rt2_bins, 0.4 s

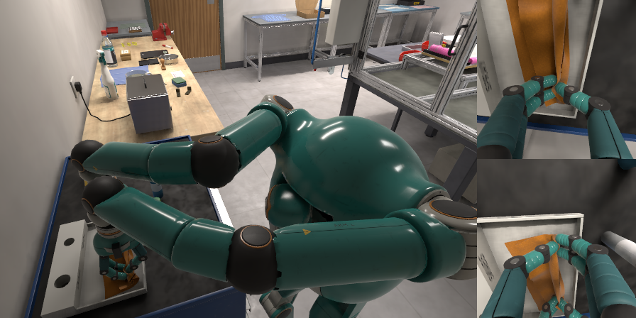R 469 -285 24, -8 2 -100, -97 21 9, 0, tips 0 -6 144, 12 6 146, -12 6 146. L 502 -148 25, 7 -3 -100, -98 20 -7, 0, tips 0 6 143, 12 -7 145, -12 -7 145. Base. Camera 472 309 619, -42 -69 -60, -85 53 -1

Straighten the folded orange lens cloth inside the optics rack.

0 132 127 127 127 122 128 255 128 128 128 128 128 128 128 128 128 132 126 128 129 128 128 255 128 128 128 128 128 128 128 128 128 128 128 128
